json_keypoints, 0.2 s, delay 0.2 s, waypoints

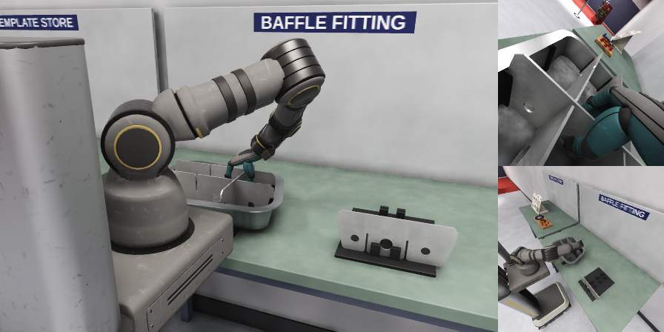R 464 29 70, -4 4 -100, 0 100 4, 20, tips 12 23 104, 20 56 105, 5 55 105. Base. Camera -422 -402 483, 86 39 -34, 41 -91 0
{"arm": {"points": [467.9, 24.2, 189.8, 463.5, 9.1, 69.1, 463.6, 49.0, 70.7], "thumb": [12.1, 22.8, 104.0], "index": [19.6, 55.7, 105.1], "middle": [5.0, 55.0, 104.9]}, "base": [0.0, 0.0, 0.000]}

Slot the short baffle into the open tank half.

{"arm": {"points": [467.7, 23.5, 198.5, 463.4, 7.2, 77.6, 463.5, 51.4, 79.7], "thumb": [12.9, 21.4, 104.0], "index": [19.6, 57.7, 105.1], "middle": [4.6, 57.1, 105.0]}, "base": [0.1, 0.8, 0.000]}
